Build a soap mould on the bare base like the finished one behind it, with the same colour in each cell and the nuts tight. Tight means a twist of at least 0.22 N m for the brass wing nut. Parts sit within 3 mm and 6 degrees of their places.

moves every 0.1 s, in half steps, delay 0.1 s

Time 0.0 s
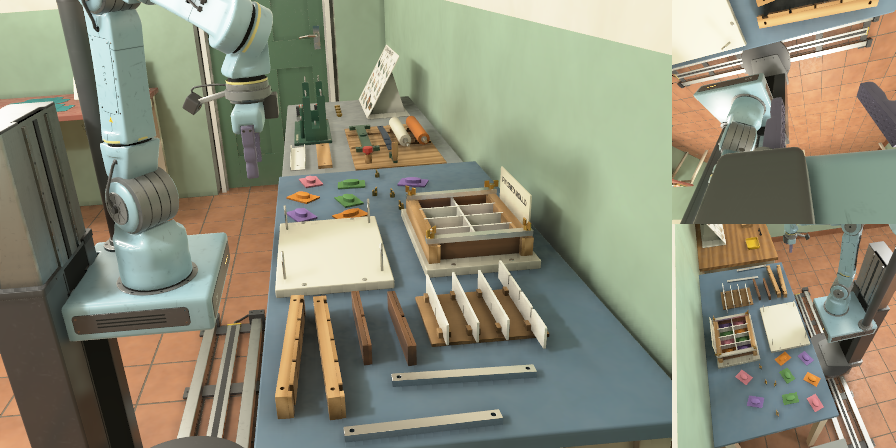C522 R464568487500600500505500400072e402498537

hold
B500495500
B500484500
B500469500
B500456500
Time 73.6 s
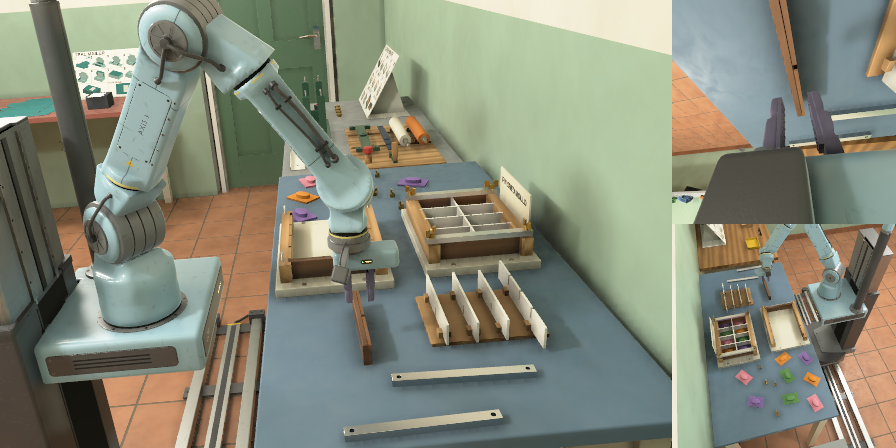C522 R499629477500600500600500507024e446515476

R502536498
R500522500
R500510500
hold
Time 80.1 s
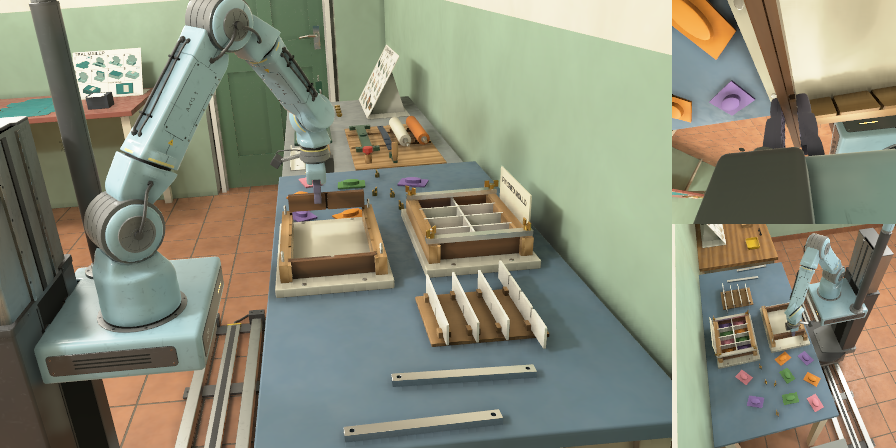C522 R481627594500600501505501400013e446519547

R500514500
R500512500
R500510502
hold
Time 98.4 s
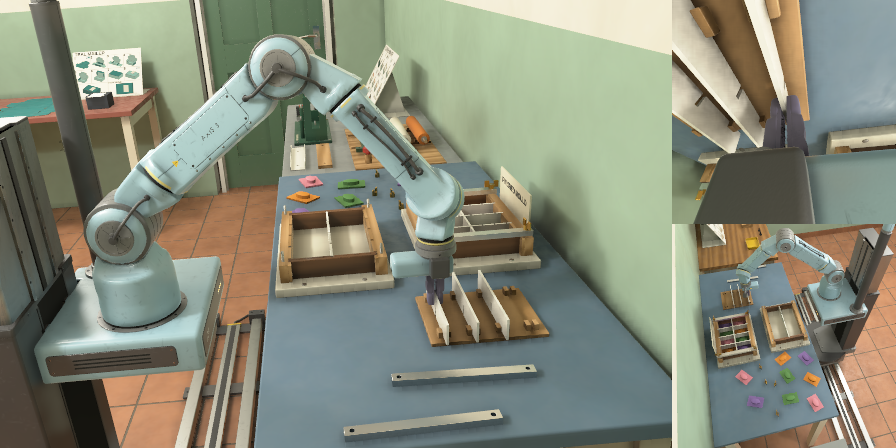C522 R536641493500600500400500495003e477535507

R500498500
R500486500
R500474500
R500470502
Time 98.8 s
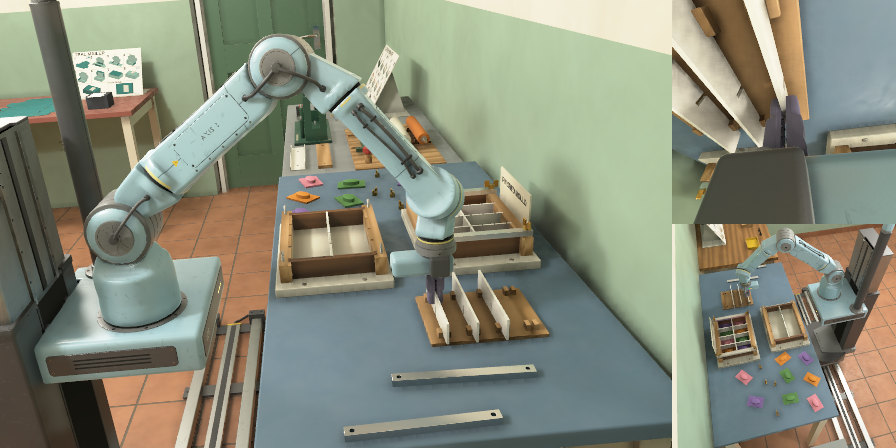C522 R536640493500600500400500495003e476534507

R500474502
R500484500
hold
hold
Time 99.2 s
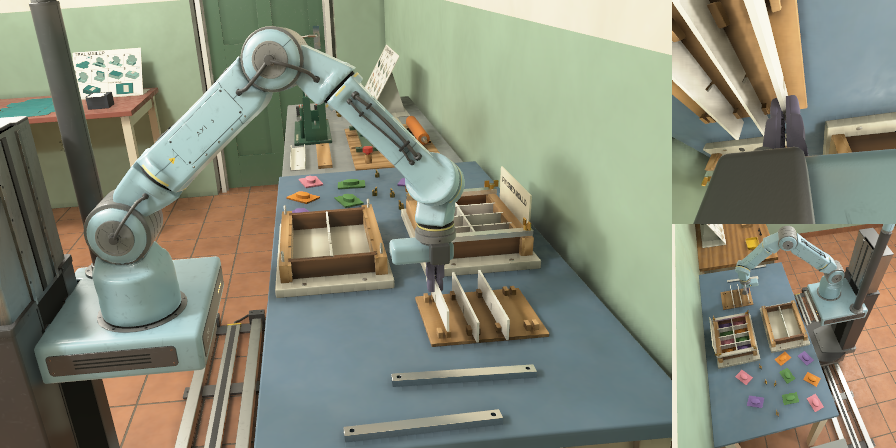C522 R536634493500600500400500495003e474532507

hold
R494482509500494500500
R484460524500488500500
R470442547500476500500
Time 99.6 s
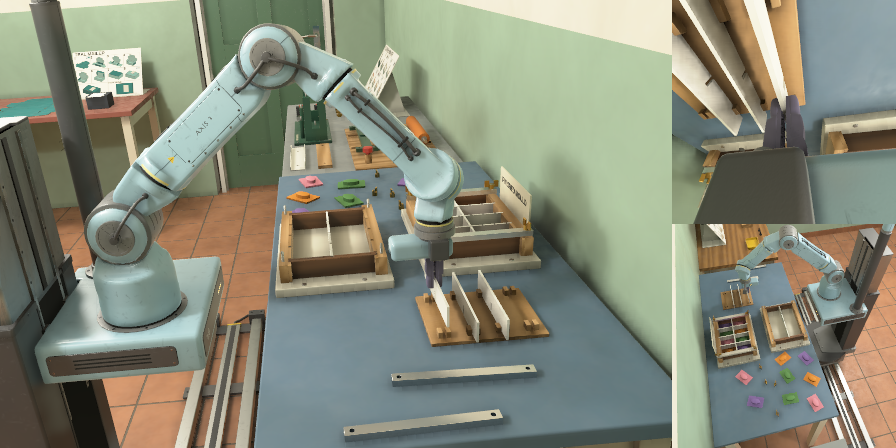C522 R535631495500600500400500492003e473531507

R461438563500466500500
R452448577500458500500
R445468582500454502500
R444484589500452502500
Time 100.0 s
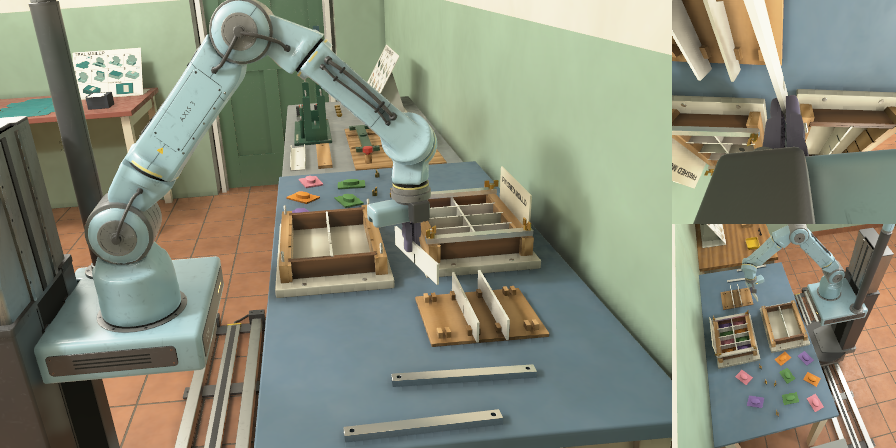C522 R526620509501600500406501465003e462521512

R445494591500454500500
R445498591500452500500
R446500588500452500500
R446502586500454500500
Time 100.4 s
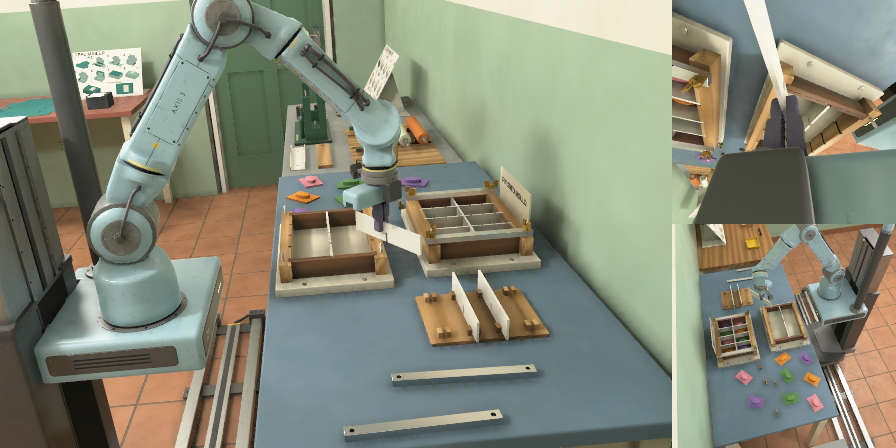C522 R513618529500600500426501433003e453515518

R444502587500452500500
R442500587500452500500
R446500586500454500500
R444500589500452500500
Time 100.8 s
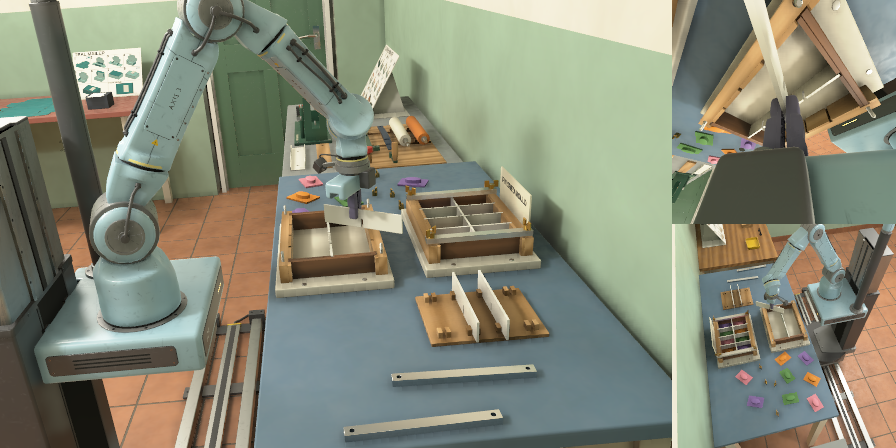C522 R501619548501600500454501411003e447512524

R442500589500452500500
R446500586500454500500
R449500581500456502500
R458502567500464502500
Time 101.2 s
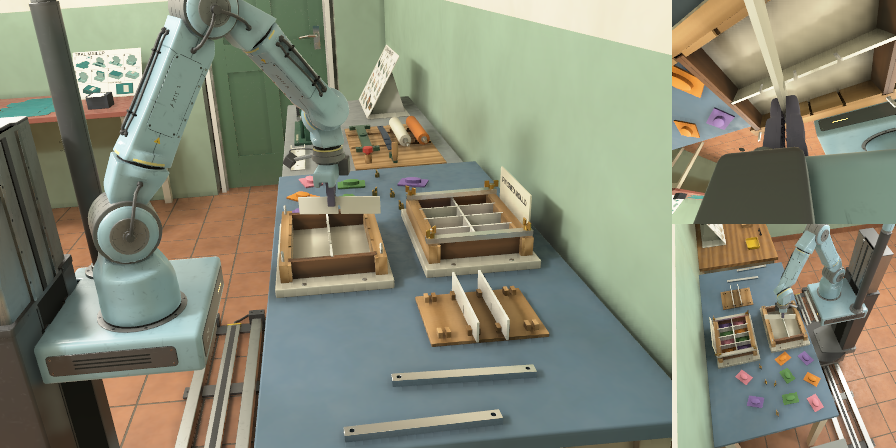C522 R488619570500600500493500400003e442511532

R469506547500474500500
R483522526500486500500
R492534510500494500500
R498532502
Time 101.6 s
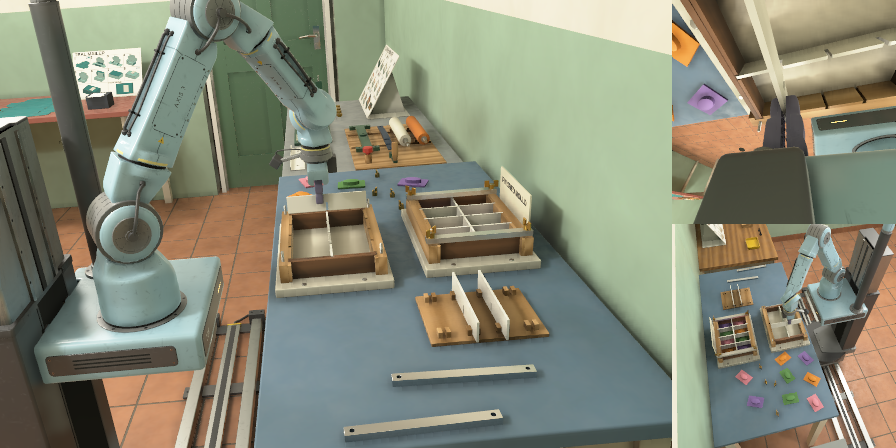C522 R483622577500600500506500400003e443513535

R498520500
R500508500
hold
R500500500
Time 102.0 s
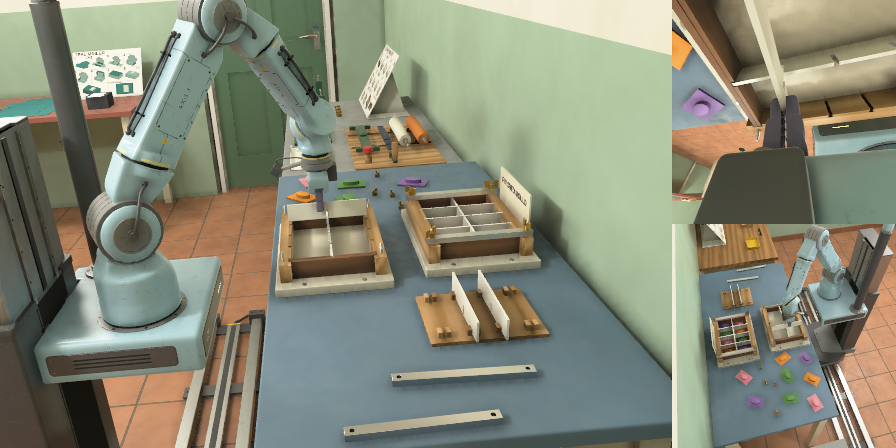C522 R483626577500600500506500400003e445514537

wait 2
R500504500502500498500
R500508500
R500512500
R502514500
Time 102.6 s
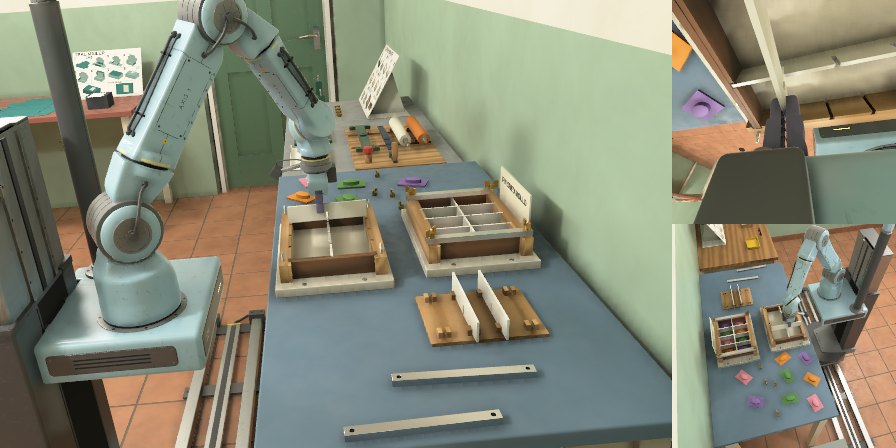C522 R483627577501600501506501400003e445515537

R500512500
R500508500
hold
hold
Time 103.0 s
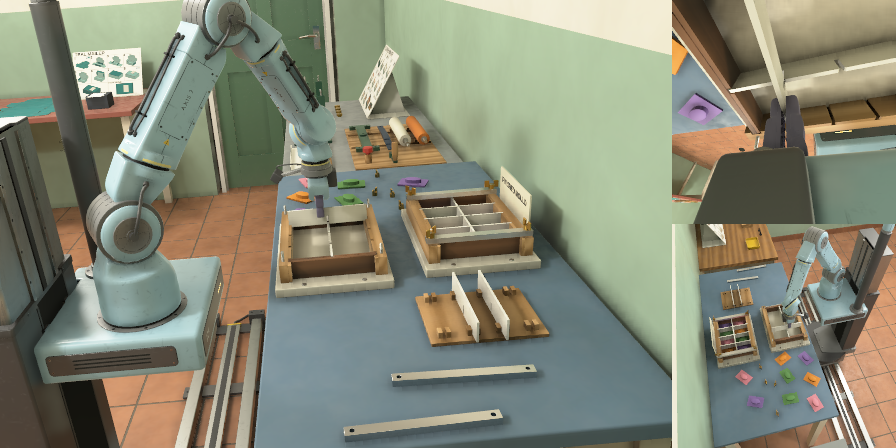C522 R483629577501600501506501400003e446516538

hold
R500508500
R500516500
R500518500
R500514500
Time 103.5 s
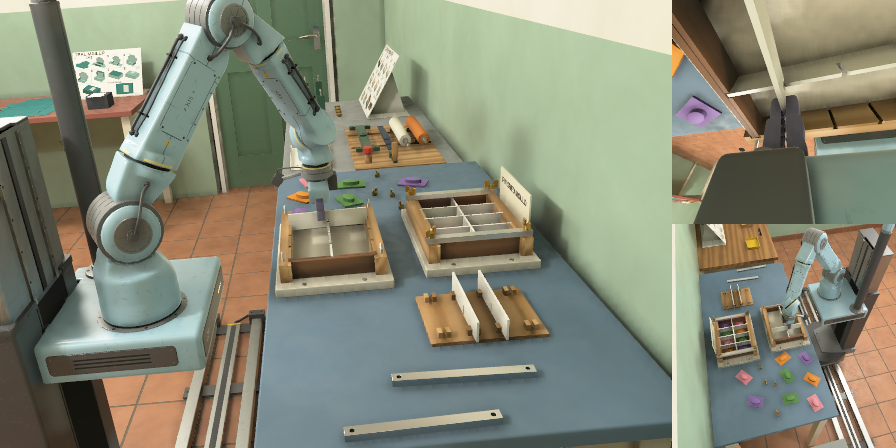C522 R483632577501600501506501400003e448517539

R500510500
R500506500
R498504500
R498506500
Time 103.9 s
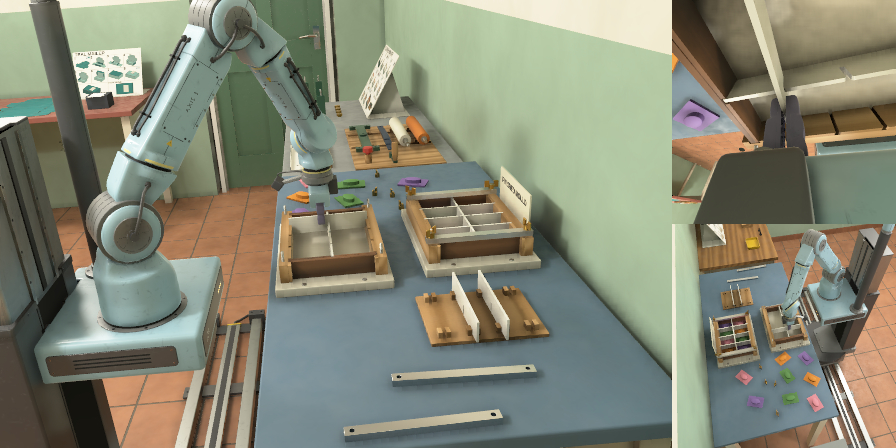C522 R483634577501600501506501400003e449518540

R498512500
R500520500e515510503
R500520500
R500514500
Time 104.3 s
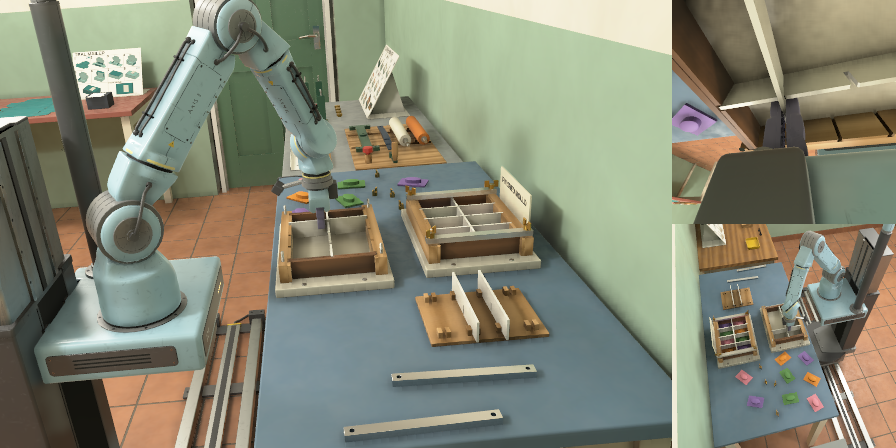C522 R483637577501600501506501400003e450519541

R500506500
hold
hold
R500504500502500498514
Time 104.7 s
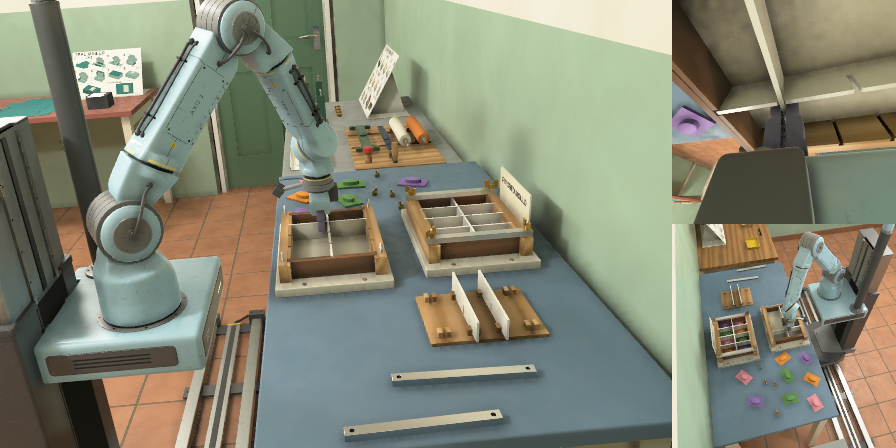C522 R483638577500600501506501400003e452520541

R500504500500500498508
hold
hold
R500496502
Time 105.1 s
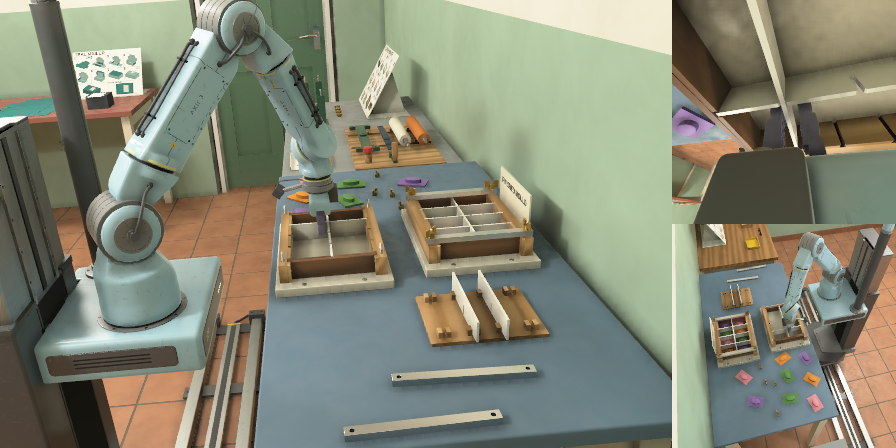C522 R483638577501600500506500400014e452520542

R501492506
R501474506
R502446502502502500500
R515434483502510500500
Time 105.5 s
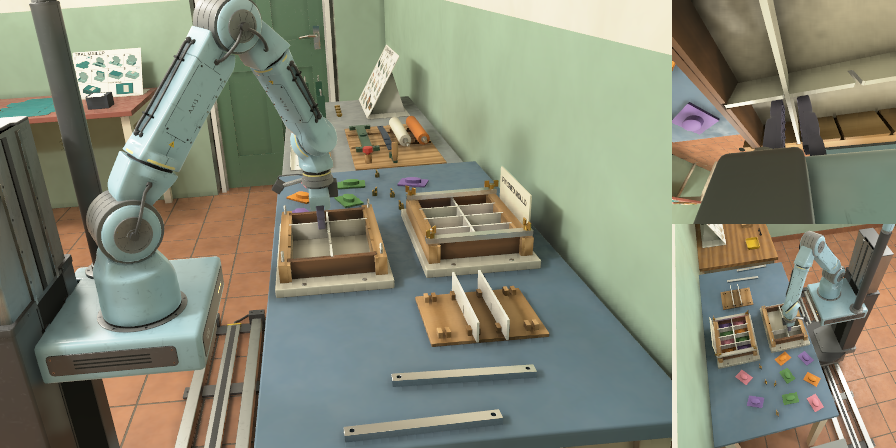C522 R483634578501600501506501400014e450519541

R533442459500522500500
R551462439500534500500
R561484427500540500500
R568498419500542500504
